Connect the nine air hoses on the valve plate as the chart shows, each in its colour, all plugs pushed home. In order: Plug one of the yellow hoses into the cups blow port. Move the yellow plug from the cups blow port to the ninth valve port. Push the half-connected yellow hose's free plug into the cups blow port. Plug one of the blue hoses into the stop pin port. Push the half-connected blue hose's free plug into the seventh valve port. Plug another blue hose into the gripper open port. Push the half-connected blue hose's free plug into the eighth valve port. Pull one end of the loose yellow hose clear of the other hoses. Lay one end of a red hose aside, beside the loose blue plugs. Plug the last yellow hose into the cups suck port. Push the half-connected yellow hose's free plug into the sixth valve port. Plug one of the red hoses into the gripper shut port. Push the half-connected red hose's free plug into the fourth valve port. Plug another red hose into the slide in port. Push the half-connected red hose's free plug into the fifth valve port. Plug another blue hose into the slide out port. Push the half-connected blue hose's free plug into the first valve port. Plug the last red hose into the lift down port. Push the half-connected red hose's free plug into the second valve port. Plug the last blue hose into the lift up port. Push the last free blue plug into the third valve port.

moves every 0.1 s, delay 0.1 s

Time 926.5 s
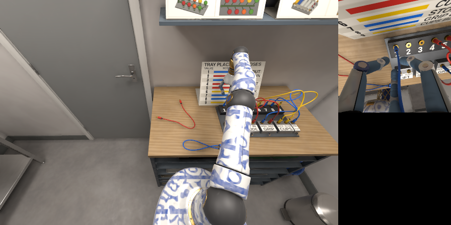C550 R586644412506599492580490440028t500478647i519511647m481511647e562584337 E500550

R442503496501494502500m499500500
R442502492502494503500
R441502489502494502500
R441505484501494502500
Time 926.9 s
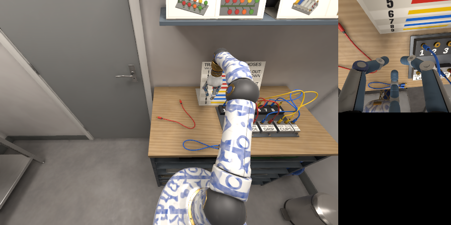C550 R561645410505600494585493447030t500477647i520511647m480511647e556570332 E500550

R443509481501494502500
R445513479501495502500
R446515478501495502500e487485491
R446516477501494503500
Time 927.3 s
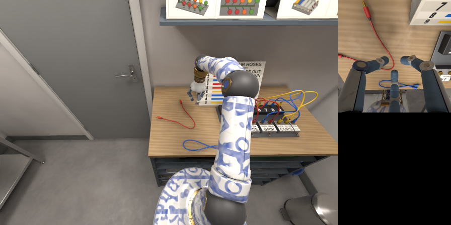C550 R538650401503600496589495455030t500477647i520511647m480511647e549561327 E500550

R446515476501494503500
R445514476501495502500
R445515477501495502500
R446515477501494502500
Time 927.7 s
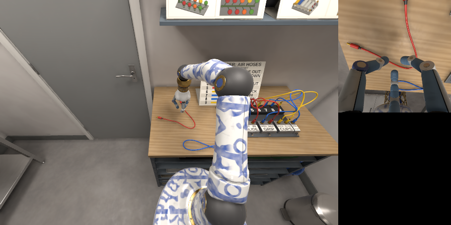C550 R514657392501600498592498462030t500477647i520511647m480511647e541557325 E500550

R448514477501494502500e481499499
R449514477502494501500e481500500
R453514479502495501500
R461511482501496502500
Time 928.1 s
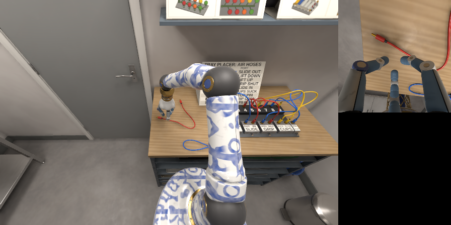C550 R493663382500600501595501470030t500477647i520511647m480511647e532557325 E500550

R472508487500497502500
R485504494500498501500
R495501498
hold
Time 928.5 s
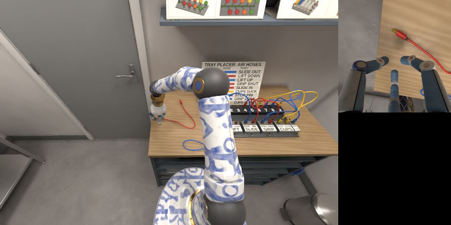C550 R485665379498600501596502473030t500477647i520511647m480511647e528558325 E500550

hold
hold
hold
R506500516500501500500
R510500530501502500500
